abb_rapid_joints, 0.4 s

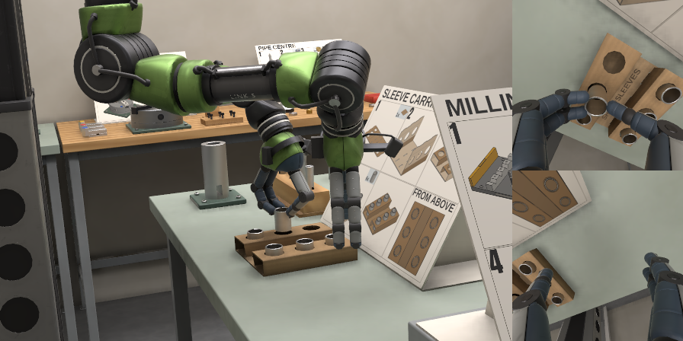R joints 37 -7 99 39 -102 79, 377 -358 962, 0 0 -100, -34 -94 0, 126, tips 0 -75 145, 12 74 147, -12 74 147. L joints -47 -2 86 13 -48 158, 354 -99 912, -2 4 -100, 45 -89 -4, 22, tips 0 20 129, 12 -19 130, -12 -20 130. Torso joints 845. Base. Camera -8 -1388 1284, 23 95 -21, 97 -25 -6
T_ROB_R: MoveAbsJ [36.6,-6.6,98.8,38.8,-102.2,78.5], vmax, fine, tool0;
T_ROB_R: g_MoveTo 126.1;
T_ROB_R: Set_thumb [0.0,-75.2,145.3];
T_ROB_R: Set_index [11.5,73.9,146.6];
T_ROB_R: Set_middle [-11.5,73.6,146.7];
T_ROB_L: MoveAbsJ [-47.1,-2.2,86.4,13.1,-48.3,158.4], vmax, fine, tool0;
T_ROB_L: g_MoveTo 21.8;
T_ROB_L: Set_thumb [0.0,19.6,129.3];
T_ROB_L: Set_index [11.5,-18.9,130.0];
T_ROB_L: Set_middle [-11.5,-19.7,130.5];
Set_torso [845.0];
Set_base [0.0,0.0,0.0];

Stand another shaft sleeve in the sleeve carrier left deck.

T_ROB_R: g_MoveTo 125.7;
T_ROB_R: Set_thumb [0.0,-75.9,145.5];
T_ROB_R: Set_index [11.5,73.4,147.2];
T_ROB_R: Set_middle [-11.5,73.6,146.9];
T_ROB_L: MoveAbsJ [-47.1,-1.3,80.3,14.7,-42.4,156.2], vmax, fine, tool0;
T_ROB_L: g_MoveTo 6.7;
T_ROB_L: Set_thumb [0.0,15.3,127.9];
T_ROB_L: Set_index [11.5,-14.1,127.5];
T_ROB_L: Set_middle [-11.5,-14.9,128.4];
Set_base [0.1,0.0,0.0];
